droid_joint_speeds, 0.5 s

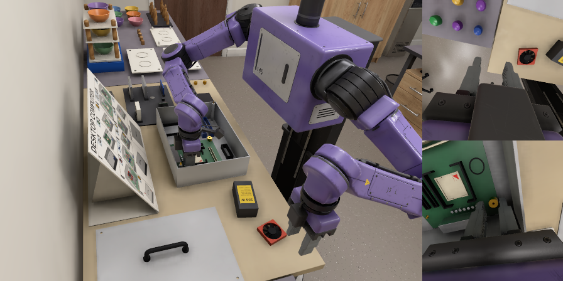R joints 59 20 96 106 -82 -114 130, 381 10 54, 0 0 -100, 17 99 0, 24. L joints 138 130 51 140 -50 -146 71, 280 420 170, 0 0 -100, -7 -100 0, 40. Torso joints 786. Base. Camera 652 685 740, -35 -70 -62, -92 39 8

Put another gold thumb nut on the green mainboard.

[0.35, 0.38, 0.20, 0.30, 0.60, -0.26, -0.06, 0.61, 0.00, -0.01, 0.00, 0.00, 0.00, 0.00, 0.01, 0.58, 0.000, 0.000, 0.000, 0.000]
